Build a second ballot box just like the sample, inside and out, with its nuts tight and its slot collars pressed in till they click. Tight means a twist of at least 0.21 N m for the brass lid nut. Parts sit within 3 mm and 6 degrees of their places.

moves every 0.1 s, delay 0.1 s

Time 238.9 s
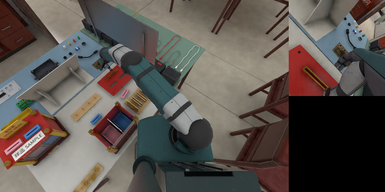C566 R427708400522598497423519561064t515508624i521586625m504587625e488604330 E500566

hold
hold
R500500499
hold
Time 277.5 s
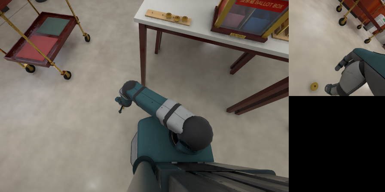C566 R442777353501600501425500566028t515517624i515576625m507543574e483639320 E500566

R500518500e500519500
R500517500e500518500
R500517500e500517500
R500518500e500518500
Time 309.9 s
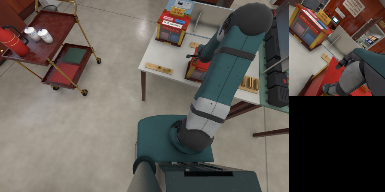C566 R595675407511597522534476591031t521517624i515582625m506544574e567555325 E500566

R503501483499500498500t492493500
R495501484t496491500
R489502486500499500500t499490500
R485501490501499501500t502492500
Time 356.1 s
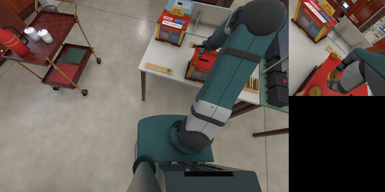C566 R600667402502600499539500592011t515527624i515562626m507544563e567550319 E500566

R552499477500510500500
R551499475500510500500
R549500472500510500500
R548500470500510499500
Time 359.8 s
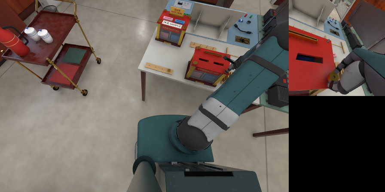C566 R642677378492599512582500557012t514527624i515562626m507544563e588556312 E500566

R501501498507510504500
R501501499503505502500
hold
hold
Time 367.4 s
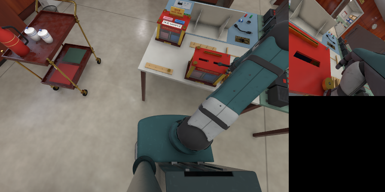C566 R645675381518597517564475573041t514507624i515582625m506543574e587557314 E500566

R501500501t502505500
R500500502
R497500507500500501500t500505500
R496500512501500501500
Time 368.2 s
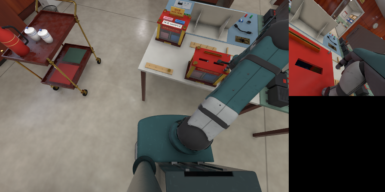C566 R646675387516597518565476573038t519510624i515582625m506543574e588560316 E500566

R515499497499500498500t494505500
R512500490498500498500t492502500
R507501486498500498500t492498500
R500501486t495494500
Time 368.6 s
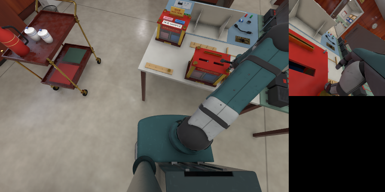C566 R651675386518597516565476572029t516519624i515582625m506543574e589561315 E500566

R494501488t498492500
R490500491t500493501
R487501496501500501500t503493501
R487500503502500501500t504495501
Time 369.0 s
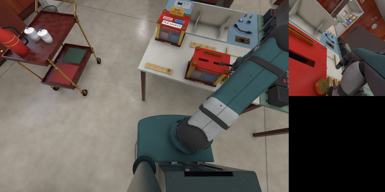C566 R649675381519597515564476573035t510513624i515582625m506543574e589558314 E500566

R489500509502499502500t506497501
R492500514t508500501
R499500515501500502500t509504501
R506500514t506506500
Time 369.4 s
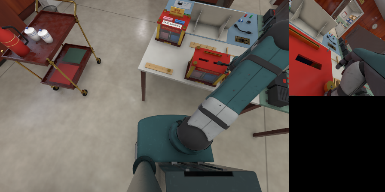C566 R644675384517597518564476573043t512505624i515582625m506543574e587558315 E500566

R511500509500500500500t502507500
R513500503500500499500
R513499497499500498500t497505499
R513500491499500498500
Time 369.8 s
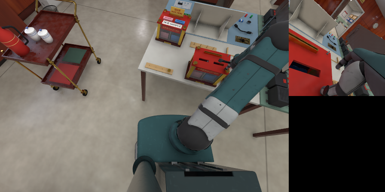C566 R648675387517597517565476572038t525510625i515582625m506543574e589561316 E500566

R509500487499500498500t491501500
R501501484498500498500t490496500
R493501486t490493500
R488501490500500500500t493491500
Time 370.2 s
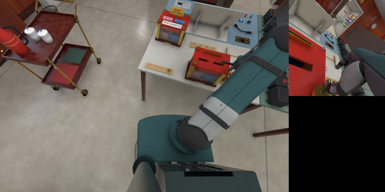C566 R651675382519597516564475572028t515520623i515582625m506543574e589559314 E500566

R485502496501500501500t497490500
R484501502501499502500t501492501
R487500509501499502500t504495501
R492499514502499502500t506499501
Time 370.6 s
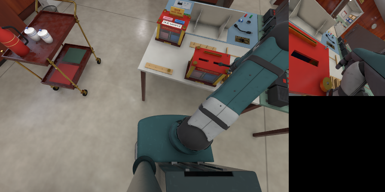C566 R645675382518597517564476573041t508507624i515582625m506543574e587558314 E500566

R499500516t507503501
R506500515t505505501
R512500510t502507500
R515501504499501499500t500507500
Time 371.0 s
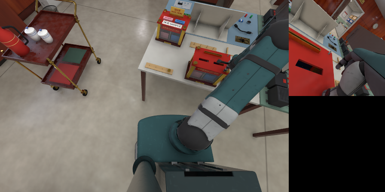C566 R645675388516597518564476573042t517506625i515582625m506543574e588560316 E500566

R516500496499501498500
R514500490498500497500t494506500
R508500485498500498500t490502500
R500501483t491498499
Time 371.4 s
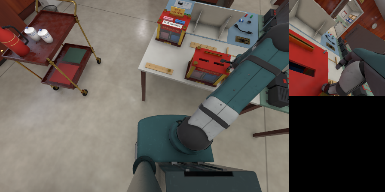C566 R652675386519597516564476573031t519517624i515582625m506543574e589561315 E500566

R493501485499500499500t494495499
R488501489t498493500
R485500495501500501500t500495500
R483499499t502496500
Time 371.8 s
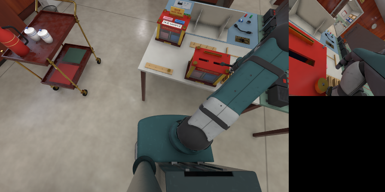C566 R648676380519597515564476573036t510512624i515582625m506543574e588558313 E500566

R487498500501500501500t503498500
R493498500t504499501
R497499499t503501501
hold
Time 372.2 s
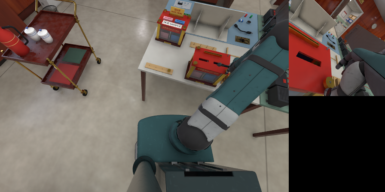C566 R644675380518597517564475572039t514509624i515582625m506543574e587556313 E500566

Rt501502500
hold
R500499501500500500500
R500495500
R500489500
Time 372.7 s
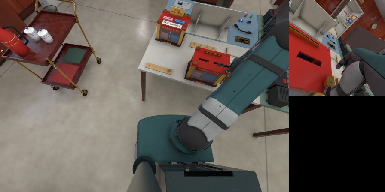C566 R643674380518597517564476572037t515512624i515582625m506543574e586556313 E500566

R500482500
R500479500
R500482500
R500487500
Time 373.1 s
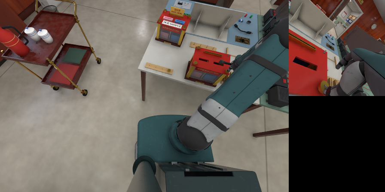C566 R643667380518597517564475572036t515512624i515582625m506543574e583551310 E500566

hold
R500498500
hold
hold
hold
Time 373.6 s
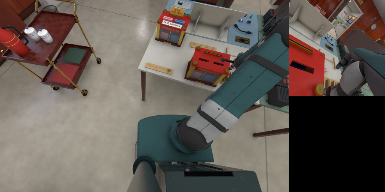C566 R643664380518597517564476572036t515512624i515582625m506543574e582550309 E500566

B501500494
B502500484
B503500472
R501500500 B504500461
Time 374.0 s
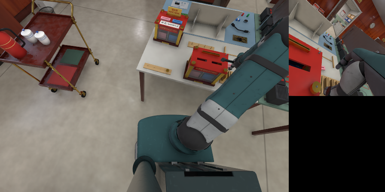C566 R643664380518597517564476572036t515512624i515582625m506543574e583550309 E500566

R501500499 B505500451
B506500443
R501500500 B506500435
B507499429
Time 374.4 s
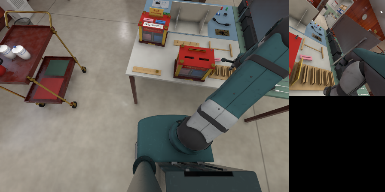C566 R644664380518597517565476572036t515512624i515582625m506543574e583550309 E500566

B508499425
R500500500 B508499424
B508499423
B508499424
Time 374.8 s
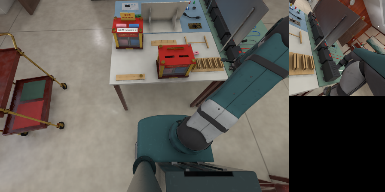C566 R644664380518597517565476572036t515512624i515582625m506543574e583550309 E500566

B508499427
B507499431
B506499437
B506500445
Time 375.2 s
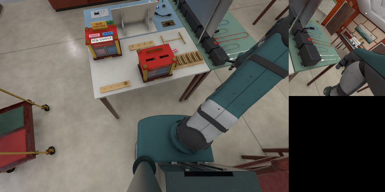C566 R644664380518597517565476572036t515512624i515582625m506543574e581550309 E500566

B505500454
B504500464
R499500500 B503500474
B501500486
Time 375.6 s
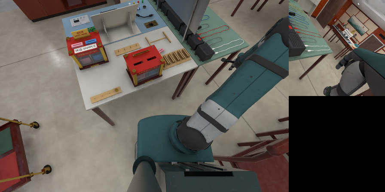C566 R644664380518597517565476572036t515512624i515582625m506543574e583550309 E500566

R499500500
hold
hold
hold
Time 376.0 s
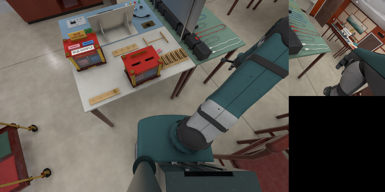C566 R643664380518597517564476572036t515512624i515582625m506543574e583550309 E500566

R493500505500498500500t500504500i500495500
R485500512500496500500
R474500519499494501500t500504500i500495500
R464500525499492501500t500501500i500499500
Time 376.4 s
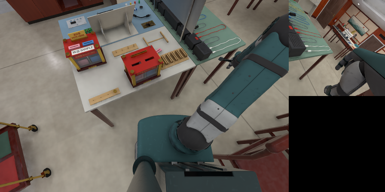C566 R637665385516597517561476576031t515515624i515578625m506543574e580550311 E500566

R457500528499491501500t500506500i501494500m500500499
R453500528499490501500t500502500i500498500m501500500
R451500527498490501500t501508499i501492499m500500498
R450500526498489501500t500499500i500502500m500500501
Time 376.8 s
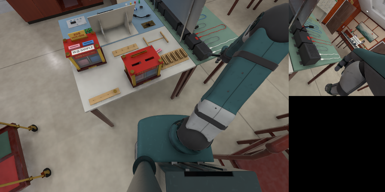C566 R618665396513598517549479585024t515519624i515573625m507543574e573549315 E500566

R449500524499489501500m500500501
R448500522499490501500
R446500519499490501500
R445500517499490501500
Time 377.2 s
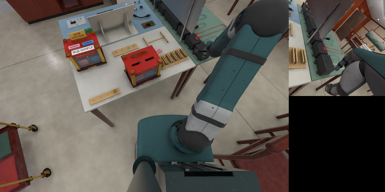C566 R596665405509598517535481592027t515518624i515576625m506543574e564548319 E500566

R445500515498489501500
R445500513498489501500
R444500511499490501500
R444500509499490501500
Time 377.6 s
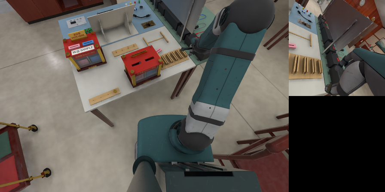C566 R572665411505599516520484597027t515518624i515576625m506543574e555548321 E500566

R444500506498489501500
R443500504498489500500
R443499502498489500500
R443499499498489501500
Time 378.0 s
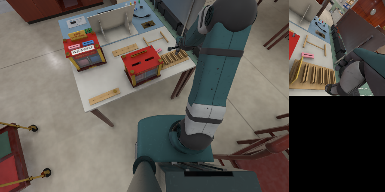C566 R548665412503599513503487599027t515518624i515576625m506543574e546547322 E500566

R443500497499490501500
R443500495499490501500
R443500492498489500500
R444500490498489500500
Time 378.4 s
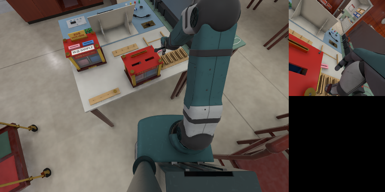C566 R524665410501599511488489599027t515518624i515576625m506543574e537547321 E500566

R445500487498489500500
R445499485498489500500
R445499483498489500500
R446500481498489500500
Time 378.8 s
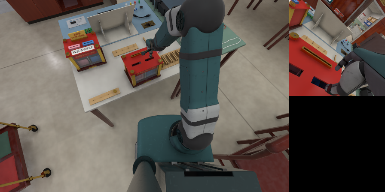C566 R501665403500600508471492595027t515518624i515576625m506543574e528546319 E500566

R447500479499489500500
R448499476499489500500
R449499474498489500500
R450500472498489500500
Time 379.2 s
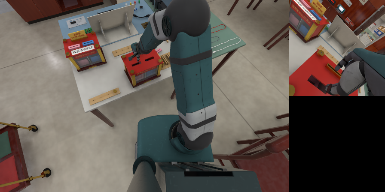C566 R480664394500600506456494589027t515518624i515576625m506543574e519546315 E500566

R452500470498489500500
R453500468498489500500
R454499465498489500500
R456500464498489499500
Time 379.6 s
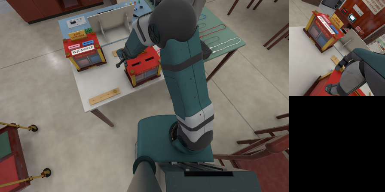C566 R460664380500600504441497581027t515518624i515576625m506543574e512545310 E500566

R458504462498489499500
R461510462498490499500
R467523466499491500500
R474536473499493500500
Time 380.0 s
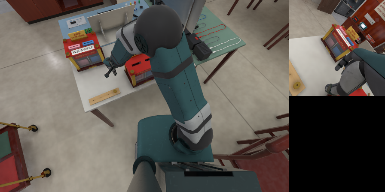C566 R444670365501600502429499571027t515518624i515576625m506543574e503548307 E500566

R484546483499496500500
R493552492500498500500
R498554496
R499554499
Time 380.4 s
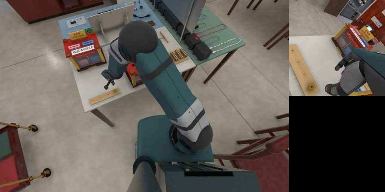C566 R440691360502600501426500568027t515518624i515576625m506543574e493561313 E500566

R500551499
R501546500
R501534500
R501522500
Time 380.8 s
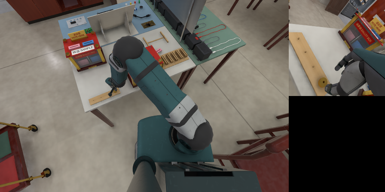C566 R440711360502600501427500568027t515518624i515576625m506543574e486577320 E500566

R500510500
hold
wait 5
R501499500
hold
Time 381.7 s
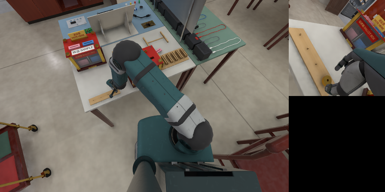C566 R440714360501600501427500568027t515518624i515576625m506543574e486579320 E500566

hold
hold
R500506501
R501513502
R501516502
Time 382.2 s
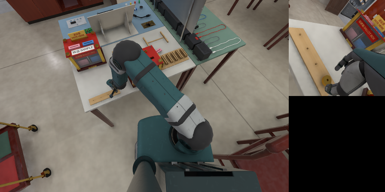C566 R440714360501600502427500568027t515518624i515576625m506543574e486580321 E500566

R500516501
R500514500
R500511500
R501507500
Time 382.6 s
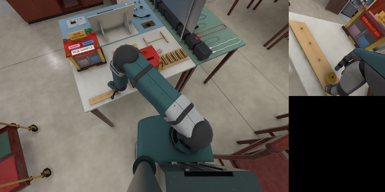C566 R440722361502600502427500568027t515518624i515576625m506543574e484587323 E500566

hold
hold
hold
Rt500506500i500496500
hold
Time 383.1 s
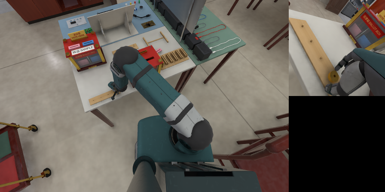C566 R440723361501600502427500568027t515518624i515576625m506543574e484587323 E500566

Ri500501500
Rt500505500i500502500
hold
Rt500505500
Rt500506499
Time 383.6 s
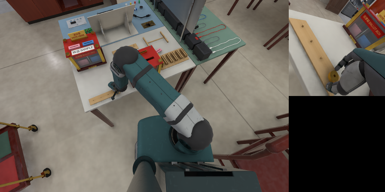C566 R440723361502600501427500568023t515523625i515577625m506543574e484587323 E500566

Rt500506499
Rt500505500
hold
Rt500504500
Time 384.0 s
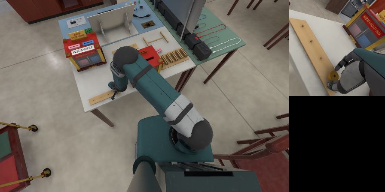C566 R440723361502600502427500568018t515528625i515577625m506543574e484587323 E500566

Rt500505500
hold
Rt500502499i500499500
Rt501508497i501493499m500500498
Rt501513496i501487498m500500497
Rt501515495i501486497m500500497
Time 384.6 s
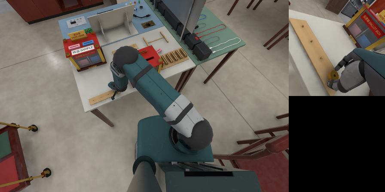C566 R440723361502600501427500568013t515530624i516572625m507543573e484587323 E500566

Rt501515496i501490498m500500497
Rt501515496i501491498m500500497
Rm500500497
Rm500500497
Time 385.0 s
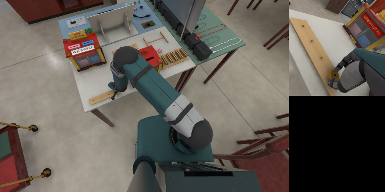C566 R440723361502600501427500568009t515532624i516568624m507544569e484587323 E500566

Rm500500497
Rm500500497
hold
Rm500500497
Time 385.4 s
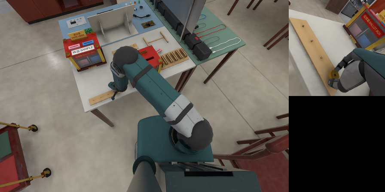C566 R440723361502600501427500568009t515532624i516568624m507544566e484587323 E500566

R498494502
R498485502
R498471501m500502499
R499460501t501515495i501488497
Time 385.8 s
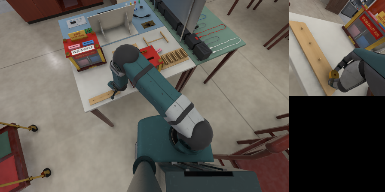C566 R440717361501600502427500568008t515534624i516569624m507544563e485581321 E500566

R500453500
R501449500
R500447500
R500447500
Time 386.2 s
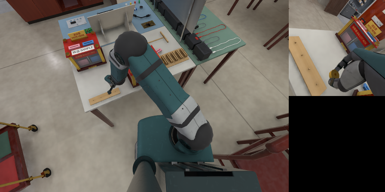C566 R440698361501600502427500568009t515534624i515569624m507546563e490568317 E500566

R501448503499501500500
R503449507
R508455517500503500500
R515464528500506500500
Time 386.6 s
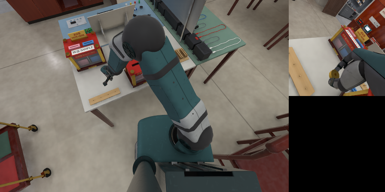C566 R442673364501600502429499570009t515534624i515569624m507546563e501550308 E500566

R521478538499508500500
R525490544499509499500
R528497546500509500500
R531499545501510500500
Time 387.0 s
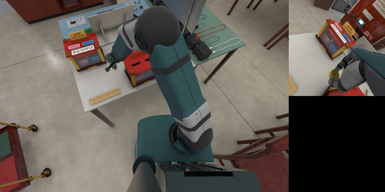C566 R451667382502600501439500579009t515534624i515569624m507546563e507550313 E500566

R534500543500510500500
R535500542500509500500
R537500540501509500500
R538500539501509500500
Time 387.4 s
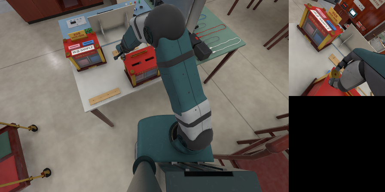C566 R466667400502600501451500587009t515534624i515569624m507546563e513553320 E500566

R540500537500509500500
R541500536500509500500
R542500534500509500500
R543499533501508500500
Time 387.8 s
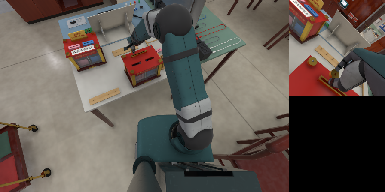C566 R483667416502600500463501593009t515534624i515569624m507546563e519557327 E500566

R545499531501508500500
R546499530500509500500
R544500527500508500500
R541500523501507500500
